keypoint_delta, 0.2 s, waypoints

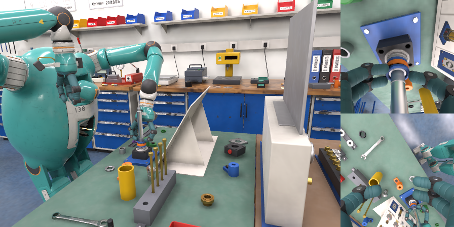R -303 151 711, 0 100 0, -62 0 78, 47, tips 0 -33 130, 12 31 131, -12 31 131. L -137 379 952, -17 92 -34, 83 -5 -56, 30, tips 0 26 130, 12 -20 130, -12 -22 131. Base. Camera 457, -1 26 96, 100 4 0

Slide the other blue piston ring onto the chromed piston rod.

Rt500501500i500499500m500500500 L499504500488501508513499491t500493497i500503499m500506498 B500500500
